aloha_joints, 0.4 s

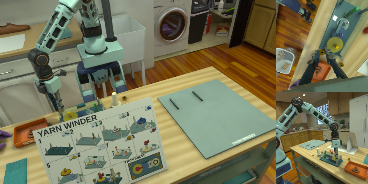R joints 6 40 -43 104 36 50 164, 413 -302 88, 0 0 -100, 77 64 0, 24. Torso joints 380. Base. Camera 1270 -192 740, -74 28 -61, 39 92 -6
[0.098, 0.706, -0.757, 1.823, 0.625, 0.866, 2.865, 0.17, 0.380, 0.000, 0.000, 0.000]

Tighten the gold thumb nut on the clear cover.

[0.099, 0.704, -0.754, 1.816, 0.615, 0.872, 2.851, 0.26, 0.380, 0.000, 0.000, 0.000]
